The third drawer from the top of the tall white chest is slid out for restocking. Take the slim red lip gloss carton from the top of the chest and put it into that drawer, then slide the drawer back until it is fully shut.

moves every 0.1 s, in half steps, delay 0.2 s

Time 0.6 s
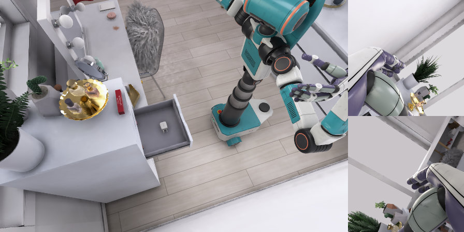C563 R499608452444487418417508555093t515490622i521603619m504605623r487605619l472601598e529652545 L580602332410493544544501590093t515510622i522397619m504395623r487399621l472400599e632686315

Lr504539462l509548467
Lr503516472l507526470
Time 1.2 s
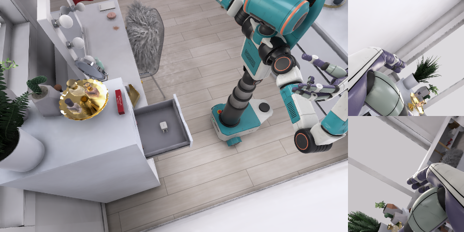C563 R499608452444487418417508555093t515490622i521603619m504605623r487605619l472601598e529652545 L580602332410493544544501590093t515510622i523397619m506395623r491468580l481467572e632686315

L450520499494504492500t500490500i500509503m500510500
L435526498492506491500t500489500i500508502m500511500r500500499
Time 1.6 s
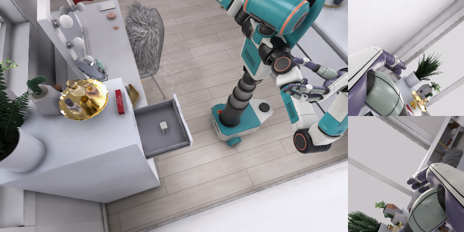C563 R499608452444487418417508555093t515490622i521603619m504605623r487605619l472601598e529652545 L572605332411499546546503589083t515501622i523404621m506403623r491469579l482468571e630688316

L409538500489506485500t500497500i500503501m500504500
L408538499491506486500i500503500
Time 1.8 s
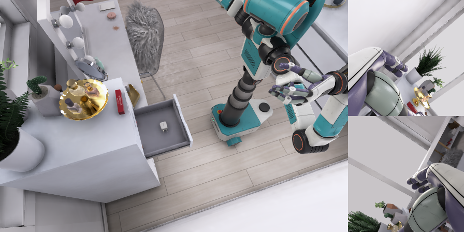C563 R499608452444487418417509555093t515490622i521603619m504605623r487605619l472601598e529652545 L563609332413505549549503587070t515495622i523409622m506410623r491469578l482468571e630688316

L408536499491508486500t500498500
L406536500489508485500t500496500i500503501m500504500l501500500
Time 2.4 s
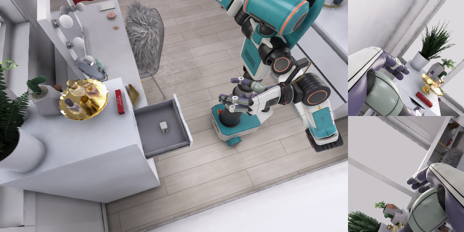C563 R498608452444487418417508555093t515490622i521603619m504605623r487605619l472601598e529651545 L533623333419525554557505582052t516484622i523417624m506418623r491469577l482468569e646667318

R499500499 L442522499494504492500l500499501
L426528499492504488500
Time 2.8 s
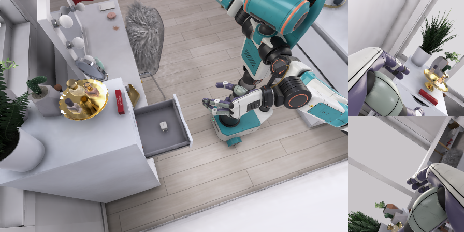C563 R499608452444487418417508555093t515490622i521603619m504605623r487605619l472601598e529651545 L522628332423532555559505581064t515492622i523413623m506413623r491469578l482468570e647646324

L407536503489506485500
L407536503489506485500
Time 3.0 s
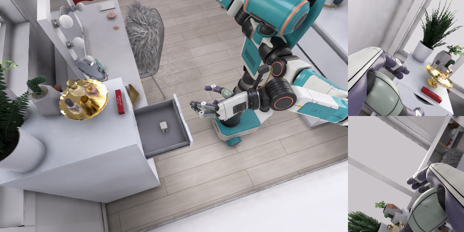C563 R499608452444487418417509555093t515490622i521603619m504605623r487605619l472601598e529651545 L512632333426539555561504579064t515492622i523413623m506413623r491469578l482468570e639638325

L407536503489506485500
L404536503489506485500
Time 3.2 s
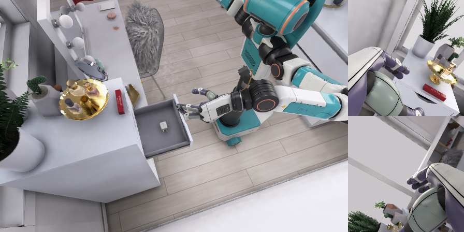C563 R499608452444487418417509555093t515490622i521603619m504605623r487605619l472601598e529651545 L504636333429544555563504578064t515492622i523413623m506413623r491469578l482467570e634635326

L404536503489506485500
L404536503489506485500
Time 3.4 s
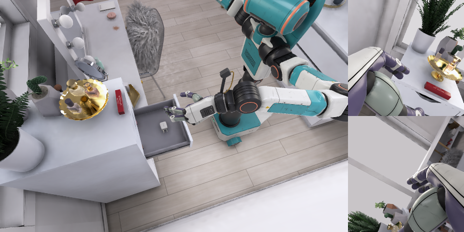C563 R499608452444487418417509555093t515490622i521603619m504605623r487605619l472601598e529651545 L491642333435552555566503575064t515492622i523413623m506413623r491469578l482467570e617630328

L407534506491504486500
L411534507491504486500
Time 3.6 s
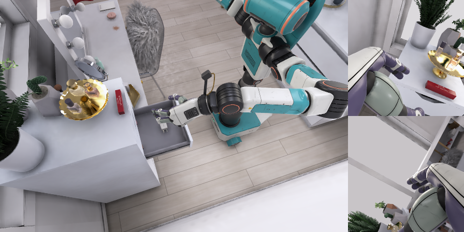C563 R499608452444487418417509555093t515490622i521603619m504605623r487605619l472601598e529651545 L481646333440558554568502573064t515492622i523413623m506413623r491469578l482467570e605630331

L418532508491504489500
L427528507492504491500
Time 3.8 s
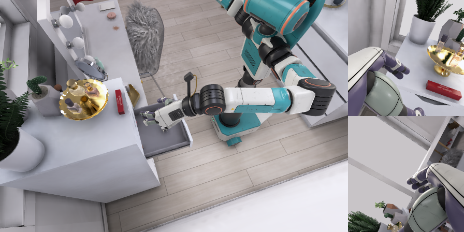C563 R499608452444487418417509555093t515490622i521603619m504605623r487605619l472601598e529651545 L473650333443562554569501572064t515492622i523413623m506413623r491469578l482467570e600630332

L439524505493504493500
L451520504494502495500
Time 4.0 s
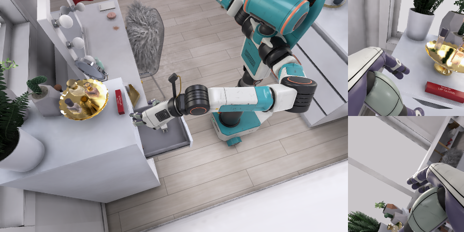C563 R499608452444487418417509555093t515490622i521603619m504605623r487605619l472601598e529651545 L464654334447567552570500571064t515492622i523413623m506413623r491469578l482467570e589632336

L459514507496502496500e447534517
L468510506496500496500e457546507
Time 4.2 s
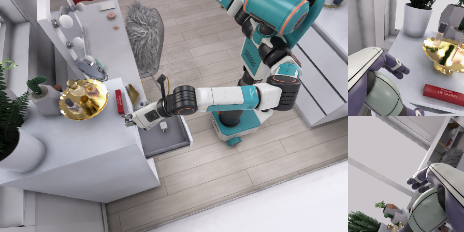C563 R498608452444487418417509555093t515490622i521603619m504605623r487605619l472601598e529651545 L456657335451571551572500569064t515492622i523413623m506413623r491469578l482467570e577636341

L481512497e473540497
Le490518496
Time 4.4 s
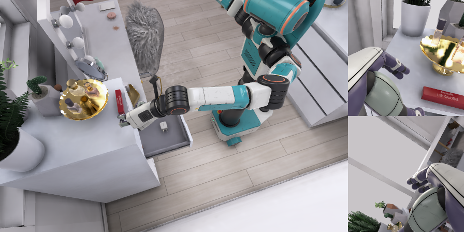C563 R499608452444487418417509555093t515490622i521603619m504605623r487605619l472601598e529652545 L452659336453572550573500569064t515492622i523413623m506413623r491469578l482467570e572641341

L501498499
hold
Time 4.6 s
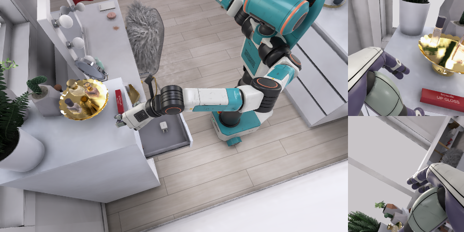C563 R498608452444487418417509555093t515490622i521603619m504605623r487605619l472601598e529651545 L450660335453573549572499569064t515492622i523413623m506413623r491469578l482467570e571643341

hold
hold
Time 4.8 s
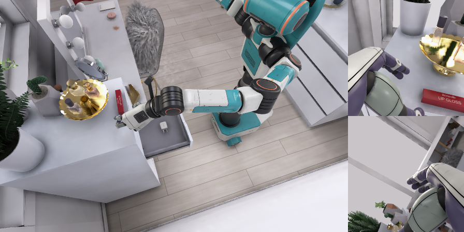C563 R499608452445487418417508555093t515490622i521603619m504605623r487605619l472601598e529652545 L450660335453573549572500569064t515492622i523413623m506413623r491469578l482467570e570644341

L501498501
hold
L501498501
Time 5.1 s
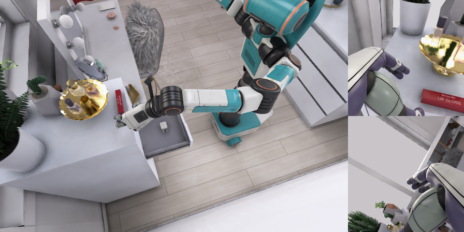C563 R499608452444487418417508555093t515490622i521603619m504605623r487605619l472601598e529651545 L450660335453573549572500569064t515492622i523413623m506413623r491469578l482467570e571643341

L501498501
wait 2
L491506516501500508500t500496500m500503500
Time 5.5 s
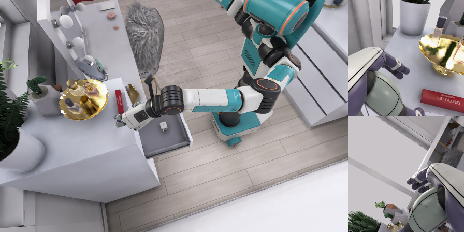C563 R499608452445487418417508555093t515490622i521603619m504605623r487605619l472601598e529651545 L450660335453573549572500569064t515492622i523413623m506413623r491469578l482467570e571643341

L479514532501500517500t500495500i500502500m500505500
L475520534503498521500
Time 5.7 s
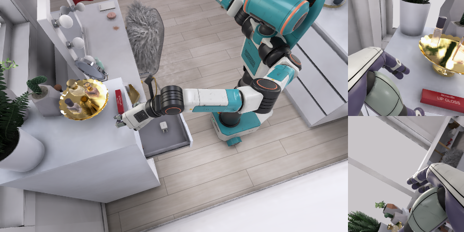C563 R499608452444487418417508555093t515490622i521603619m504605623r487605619l472601598e529651545 L449660337451572550572502569063t515491622i523413623m506413623r491469578l482467570e571643341

L477522533503498521500i500502500m500504500
L478528531502500515500i500503500
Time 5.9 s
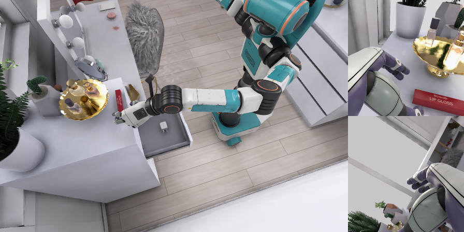C563 R499608452445487418417509555093t515490622i521603619m504605623r487605619l472601598e529652545 L446663341445567550571507570057t516488622i523414623m506417623r491469578l482467570e572644340

L480530528t499497500i500505500m500503500
L484528521t499494500i500507500m500506500e486516504
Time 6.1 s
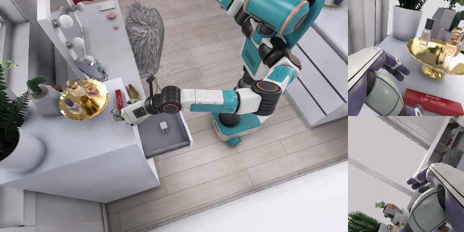C563 R499608452445487418417508555093t515490622i521603619m504605623r487605619l472601598e529652545 L444665343441564550571510570056t516487622i523415623m506418623r491469578l482467570e572644339

L489522512t500491500i500509500m500508500e489518501
L496512504t500491500i500509500m500510500
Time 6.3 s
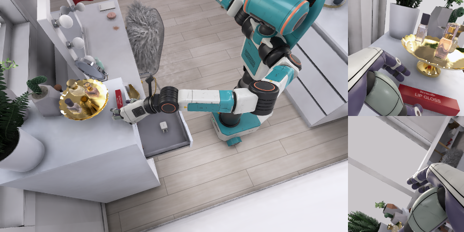C563 R498608452444487418417509555093t515490622i521603619m504605623r487605619l472601598e529651545 L441669347441563550571511570050t515485622i523419623m506421623r491469578l482467570e570646340

Li500509500m500511500
L503496503499500501500t500496500i500509500m500511500
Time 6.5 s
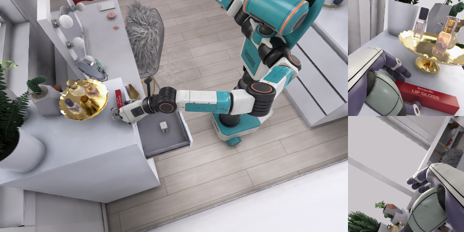C563 R498608451444487418417509555093t515490622i521603619m504605623r487605619l472601598e529652545 L440671347441563550571511570038t515479622i523425623m506427623r491469578l482467570e569647340

Lt500495499i500510499m500511500
L497502500t500492500m500505500
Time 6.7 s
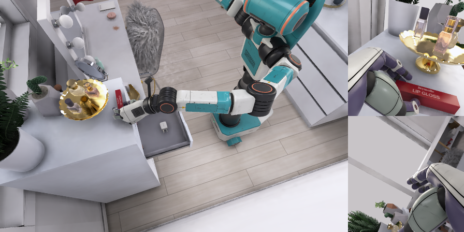C563 R499608452445487418417508555093t515490622i521603619m504605623r487605619l472601598e529652545 L441670347440562550570511570029t515476622i523431623m506434623r491469578l482467570e569647340

Lt500501500i500506499m500498500
hold
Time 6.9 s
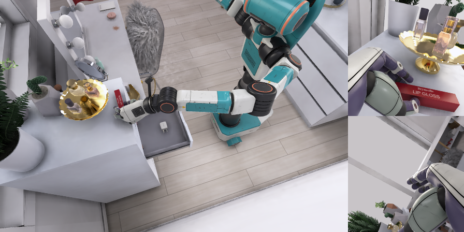C563 R499608452445487418417508555093t515490622i521603619m504605623r487605619l472601598e529652545 L441670347440563550571511570023t515475622i523437623m506437624r491469578l482467570e569647340

L500500500
Lt500492498i500499500m500505499
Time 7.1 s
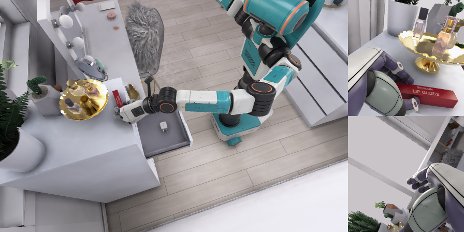C563 R499608452444487418417508555093t515490622i521603619m504605623r487605619l472601598e529652545 L441670347440563550571511570024t515476623i523439622m506435623r491469578l482467570e569647341

L503498500t501484496i500501499m500509497r500501496l501501498
Lt502479494i499505499m500511497l502501496
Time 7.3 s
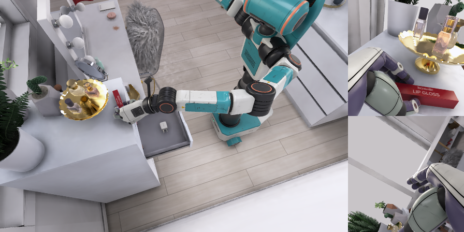C563 R498608452444487418417509555093t515490622i521603619m504605623r487605619l472601598e529652545 L440671347440563550571511570024t515476622i523439622m506435623r491469578l482467570e569648341

Li499508498m500510496r500501496
Lt501483495i499509498r500501496l502500496
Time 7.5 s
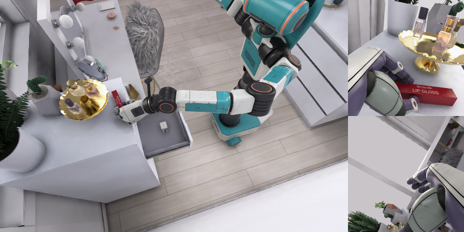C563 R499608452444487418417509555093t515490622i521603619m504605623r487605619l472601598e529652545 L441670347440563550571511570019t516472622i524438622m506437623r492469576l482468568e569647340

L503496500m499510496r500501496l501501496
L513486501r500501496l501501496
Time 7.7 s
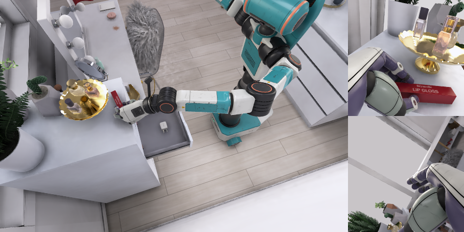C563 R499608452444487418417509555093t515490622i521603619m504605623r487605619l472601598e529652545 L441670347440563550571511570018t516472622i524439622m507438623r492470574l483469566e569647340

L526474501t500482494r500501496l501501496
L544466504r500501496l501500496
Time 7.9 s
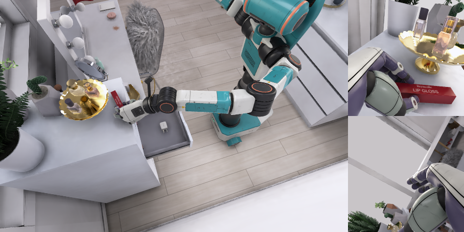C563 R498608452444487418417509555093t515490622i521603619m504605623r487605619l472601598e529652545 L441670347440563550571511570018t516472622i524439622m506438623r492470572l483469563e569647340

L560466505r500501496
L576474508r500501496l500500498
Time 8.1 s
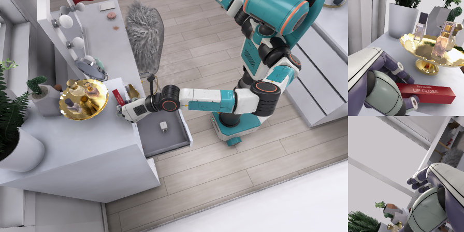C563 R498608452445487418417509555093t515490622i521603619m504605623r487605619l472601598e529652545 L446666348440563550570511570018t516472622i524439622m506438623r492471570l484470560e575643338

L583488512
L581502511r500500497l500499498
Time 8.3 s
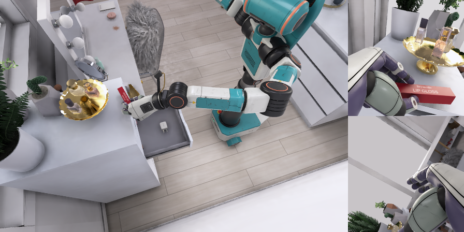C563 R499608452445487418417508555093t515490622i521603619m504605623r487605619l472601598e529652545 L454663348440562550570512570018t516472622i524439622m506438623r492472568l484470559e582639335

L573514508e566502468
L563522505e555512471
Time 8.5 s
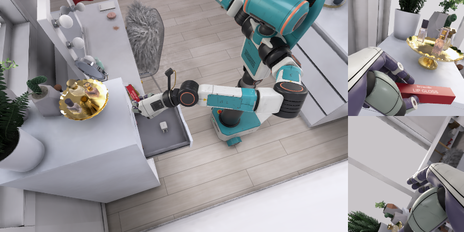C563 R499608452445487418417508555093t515490622i521603619m504605623r487605619l472601598e529652545 L461662349440562550570512570018t516472622i524439622m506438623r492472567l483470558e587637333

L551522502r500499498
L541520502
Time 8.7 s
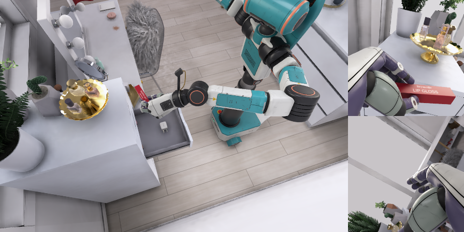C563 R499608452445487418417508555093t515490622i521603619m504605623r487605619l472601598e529651545 L470665350440562550570512570018t516472622i524439622m506438623r492472565l483469556e597638328

L531516501
L517510502
